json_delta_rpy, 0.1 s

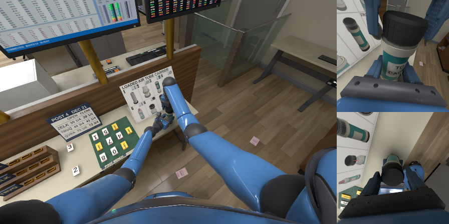R 653 -59 154, 0 0 -100, -43 -90 0, 69. L 656 -62 62, 73 -60 -33, -64 -77 0, 52. Base. Camera 102 -6 848, 60 -5 -80, -9 -100 0

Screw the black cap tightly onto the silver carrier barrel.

{"right": {"rotation": {"roll": 0.0, "pitch": 0.0, "yaw": 7.0}}, "left": {"grip": 0.44}}
